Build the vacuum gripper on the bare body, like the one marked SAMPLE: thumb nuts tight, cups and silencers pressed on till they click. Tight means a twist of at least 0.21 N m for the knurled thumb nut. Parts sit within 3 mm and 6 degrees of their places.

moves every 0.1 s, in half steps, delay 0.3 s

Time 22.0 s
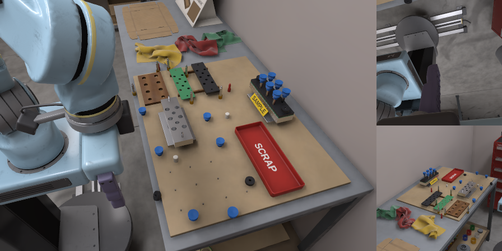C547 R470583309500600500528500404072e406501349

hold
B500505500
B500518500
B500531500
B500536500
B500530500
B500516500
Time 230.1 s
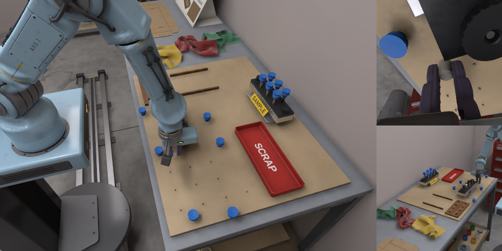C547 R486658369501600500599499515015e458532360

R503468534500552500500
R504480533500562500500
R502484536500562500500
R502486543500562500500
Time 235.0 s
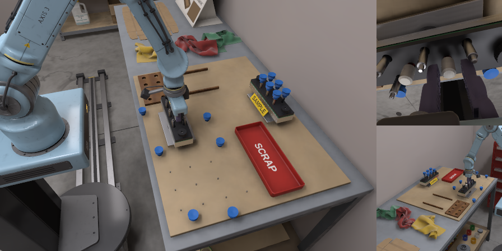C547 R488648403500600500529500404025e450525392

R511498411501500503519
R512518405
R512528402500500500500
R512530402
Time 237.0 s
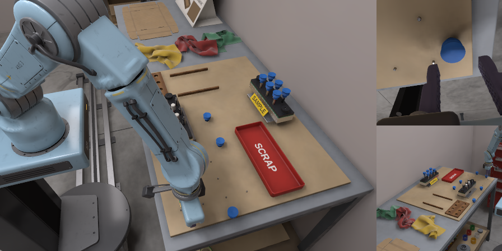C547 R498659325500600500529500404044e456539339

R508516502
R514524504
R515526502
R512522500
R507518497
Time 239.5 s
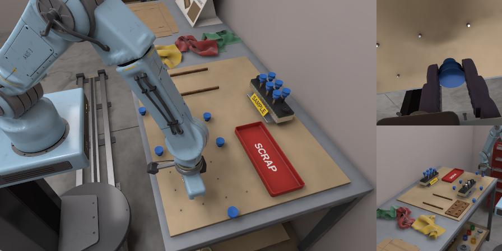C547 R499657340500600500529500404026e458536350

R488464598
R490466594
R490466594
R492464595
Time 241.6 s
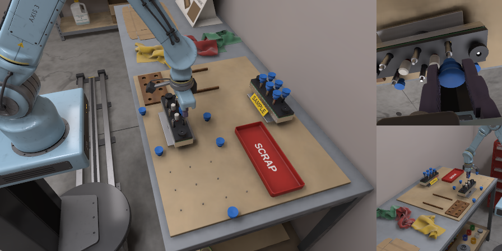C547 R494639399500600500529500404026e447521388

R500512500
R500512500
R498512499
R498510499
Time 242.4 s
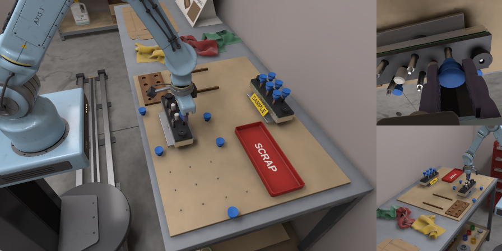C547 R494643398500600500529500404026e450524388

hold
hold
R500500500500500500515
R500500500500500500509
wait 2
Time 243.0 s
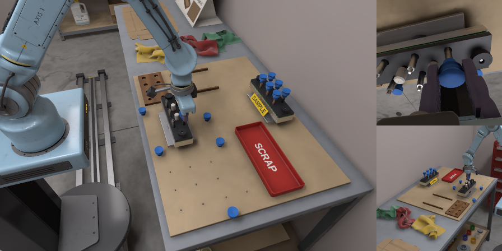C547 R494643398500600500529500404026e450524388

hold
R500502504
R499500509
R499486506
R497470501
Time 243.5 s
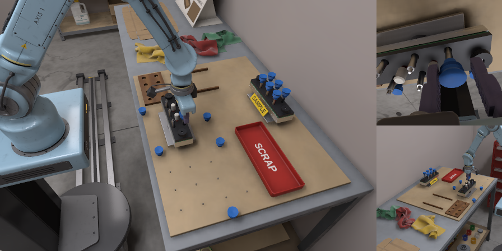C547 R494643398500600500529500404035e450524388

R485470486
R470484473500500500509
R449510456
R433534444
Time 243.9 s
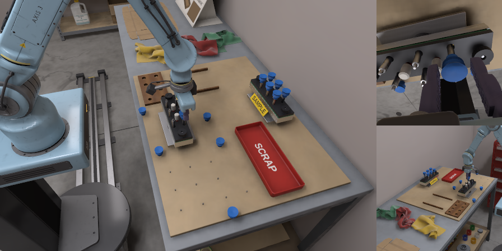C547 R494641399500600500529500404035e448522388

R426546437
R426550440
R443558455
R466560471
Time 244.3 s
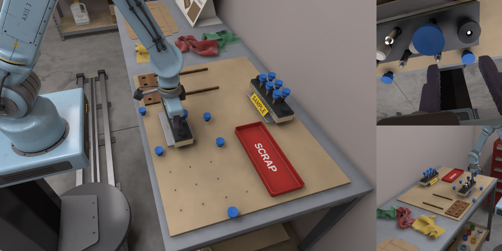C547 R483642391500600500529500404044e445519384

R483554485
R492540493
R498522499
hold
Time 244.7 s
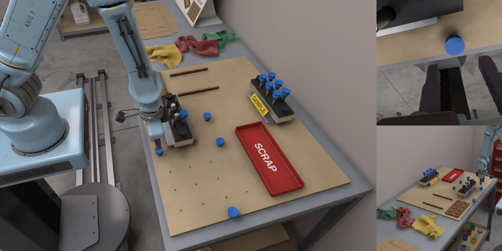C547 R471654381500600500529500404044e451524378

hold
R506512501500500500496
R511524502
R512528500
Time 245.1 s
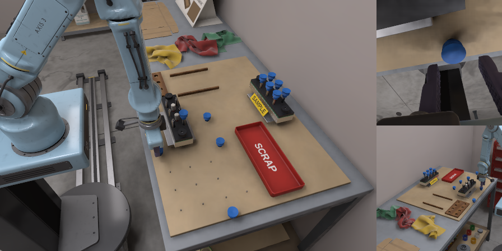C547 R470659380500600500529500404044e456528379

R510522499
R507516497
R505512496
R502506497
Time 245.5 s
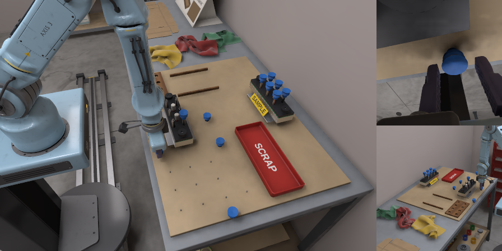C547 R472663380500600500529500404040e459532379

hold
hold
R500500500500500500478
hold
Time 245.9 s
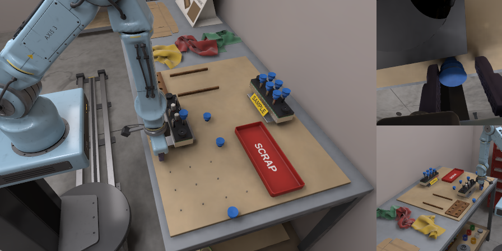C547 R473666379500600500529500404040e462534379

hold
hold
hold
hold
R500498500
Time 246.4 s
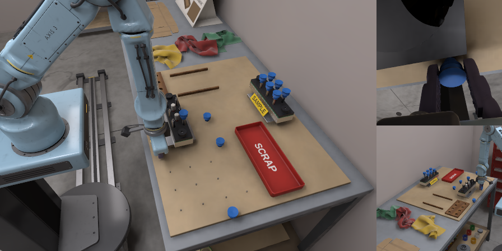C547 R473666379500600500529500404027e462534379

R500482500
R501464503
R506444510
R509430520
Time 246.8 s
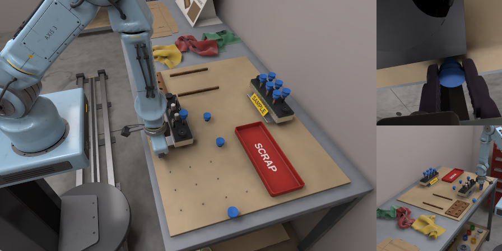C547 R473666379500600500529500404026e461534379

R514416527
R520408537
R529410550
R534424560
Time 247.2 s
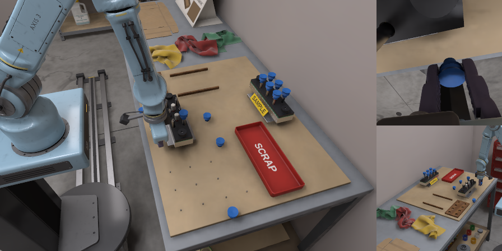C547 R475653382500600500529500404026e452525379

R540452573
R544478579
R539494572
R532500559
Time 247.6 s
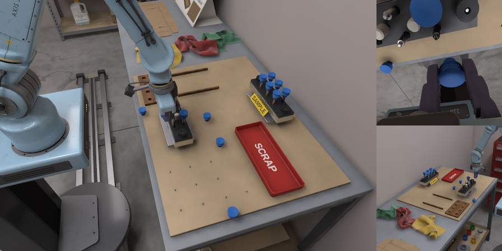C547 R481635393500600500529500404026e439515384

R524508542
R516518528
R508522514
R502522504
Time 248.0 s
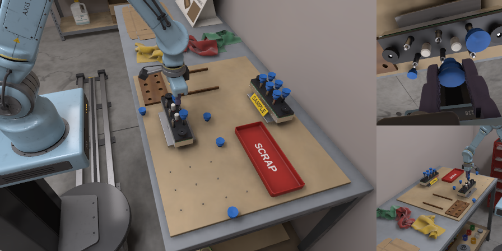C547 R489633408500600500529500404026e441517392

R500514500
hold
hold
hold
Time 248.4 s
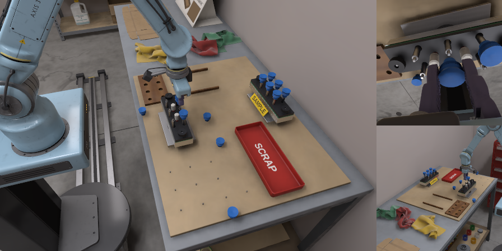C547 R490638411500600500529500404026e445520394

R500504500
R500510500
R500512500
R500512500
R500512500
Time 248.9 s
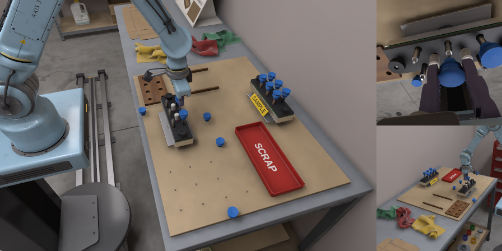C547 R490638411500600500529500404026e445521395

R500512500
R500512500
R500510500
R500510500
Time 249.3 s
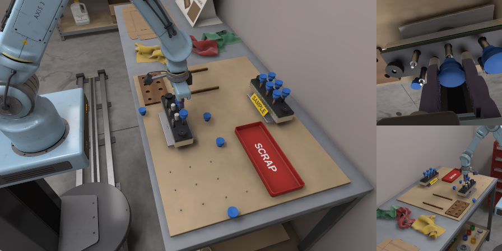C547 R490641411500600500529500404026e447522395

R500508500
hold
hold
R500500500
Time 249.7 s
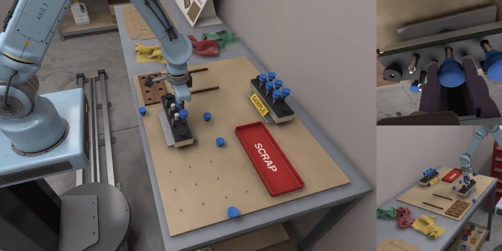C547 R490643411500600500529500404026e448524396

hold
hold
hold
R500500500500500500515
R500500500500500500508
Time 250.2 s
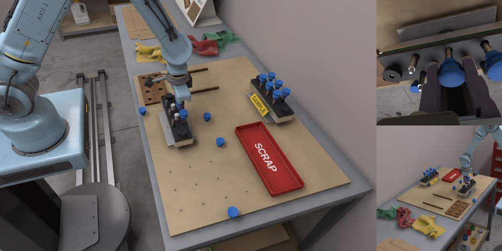C547 R490643411500600500529500404026e448524396

hold
hold
hold
R500502504
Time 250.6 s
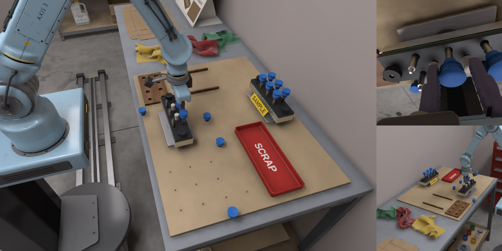C547 R490643411500600500529500404034e448524396

R498498508
R497482505
R491470504
R476470509
R454484522500500500510
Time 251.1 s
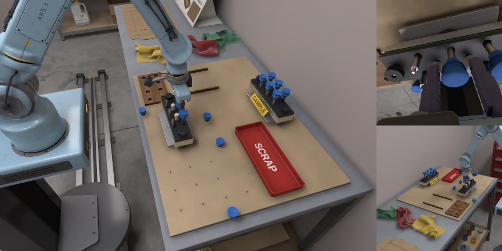C547 R490643411500600500529500404034e448524396

R430510531
R415530538
R408538538
R407540535
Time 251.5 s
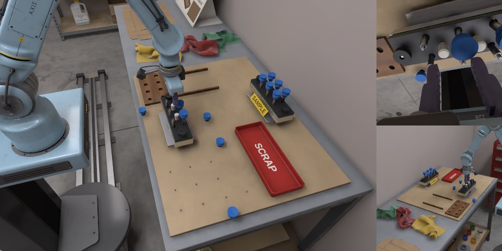C547 R483638415500600500529500404040e442519397

R407540535
R415540533
R435544527
R461546519
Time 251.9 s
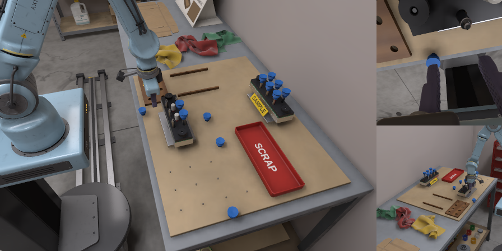C547 R463646423500600500529500404044e438519406

R479544511
R492532505
hold
R500502500
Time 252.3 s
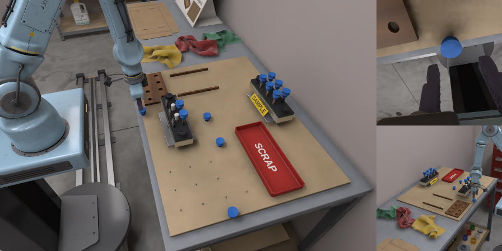C547 R451656428500600500529500404044e437524417

hold
hold
R504512500500500500496
R510524499
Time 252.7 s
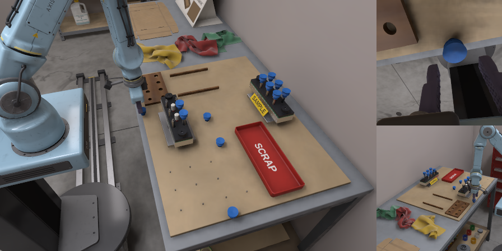C547 R450659428500600500529500404044e440527420

R510530499
R508526498
R507520497
R505514496
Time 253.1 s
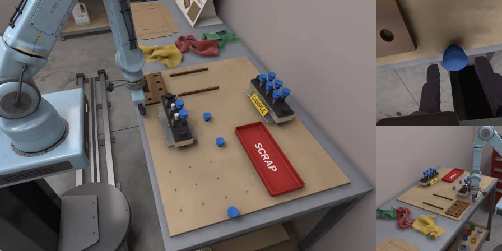C547 R452662428500600500529500404040e442529421

R502506497
hold
hold
R500500500500500500478
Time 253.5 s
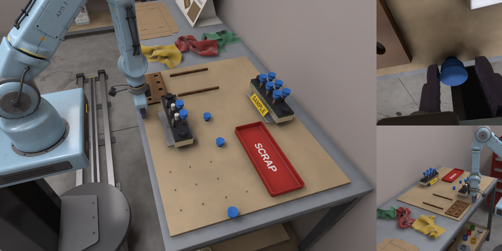C547 R453666427500600500529500404040e446534422

hold
hold
hold
hold
hold
